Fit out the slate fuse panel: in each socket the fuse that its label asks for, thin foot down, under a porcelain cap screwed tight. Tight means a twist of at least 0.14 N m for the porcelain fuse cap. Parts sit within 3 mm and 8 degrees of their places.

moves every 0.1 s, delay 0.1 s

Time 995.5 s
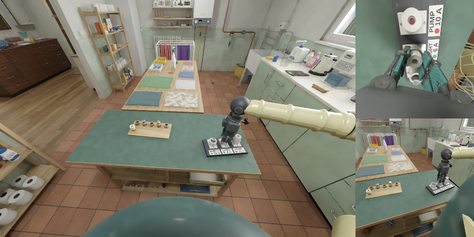C543 R571642359500600500473500404031e668570290

R500502500500500500515
R500502500500500500514
hold
hold
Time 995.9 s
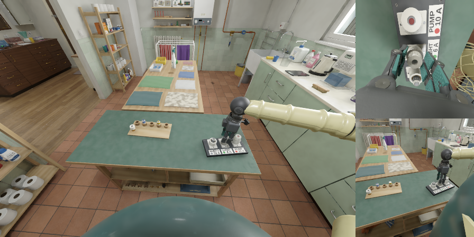C543 R571642358500600500473500404045e668570290

R499499500500489500500
R499499500500469500500
R499500500500455500500e499501501
R499500499500452500500
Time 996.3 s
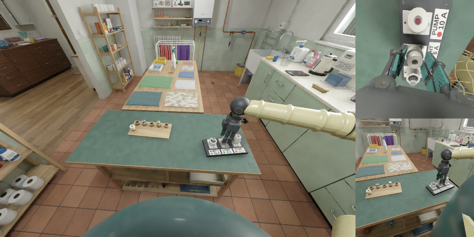C543 R571642359500600500495500400045e668569290

R500500500500452500500e499502501
R500499500501452500500
R499500500501452500500e501501499
R500499500500452500500
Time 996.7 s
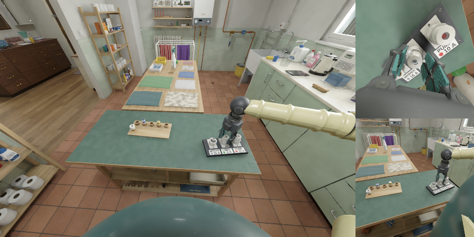C543 R571642358500600500563500423045e668569289

R500499500500452499500e499500501
R499499499500451500500
R499499499500452500500e501501499
R500499500500452500500
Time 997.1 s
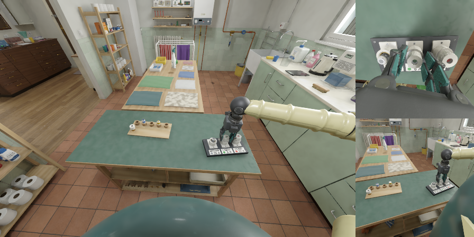C543 R571642358500600500599500486045e668569289

R500500500500452500500e500501500
R499500500500452500500
R499500500500451500500e499500501
R500500500500452500500
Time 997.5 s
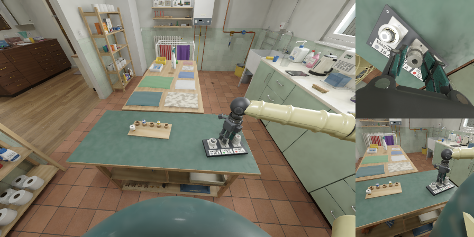C543 R571643358500600500582500557045e668570289

R500500500500452500500e500501500
R500499500501452500500
R499500500501463500500e501501499
R499500500500482500500
